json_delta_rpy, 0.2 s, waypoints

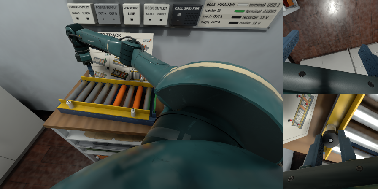R 625 -342 107, 0 0 -100, -90 44 0, 27. L 433 341 256, 0 0 -100, 0 100 0, 110. Base. Head -56 45. Camera 76 -67 455, 40 -58 -71, -83 -56 0

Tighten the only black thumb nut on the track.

{"right": {"rotation": {"roll": 0.0, "pitch": 0.0, "yaw": -25.6}, "grip": 0.14}, "left": {"position": {"x": -0.5, "y": -0.3, "z": 0.3}}, "head": {"pan": 0.2, "tilt": 0.0}}
